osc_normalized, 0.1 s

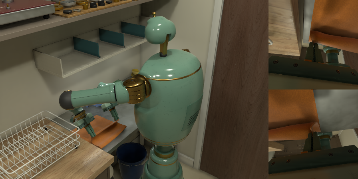R 342 43 927, -58 6 -81, 0 -100 -8, 3. L 340 257 928, -58 -6 -81, 0 -100 8, 2. Base. Camera -634 1103 1919, 54 -69 -48, -79 -61 -1

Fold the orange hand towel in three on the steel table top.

[0.013, 0.001, -0.017, 0.000, 0.000, 0.000, 1.00, 0.012, 0.001, -0.018, 0.000, 0.000, 0.000, 1.00, 0.000, 0.000, 0.000]
